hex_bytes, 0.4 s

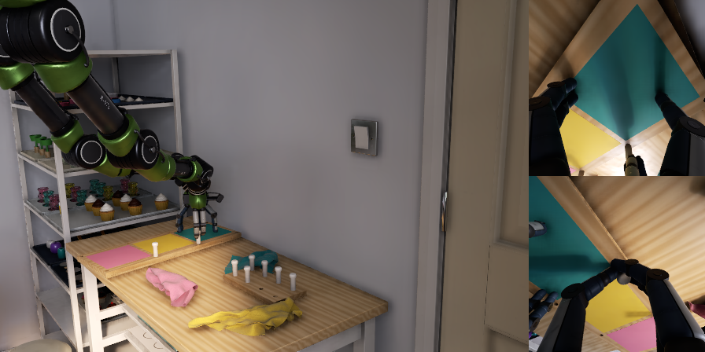R -230 544 1653, 0 100 0, 21 0 -98, 0, tips 0 -4 143, 12 0 143, -12 18 146. L -252 568 1775, 0 100 0, 99 0 -13, 110, tips 0 64 145, 12 -63 147, -12 -63 146. Base. Camera 1383, -1 21 98, 100 3 0

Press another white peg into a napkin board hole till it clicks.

8037FA7D4800800800FFF800800800800800800800800800800800800800800800216800800800800800800800800800800800800
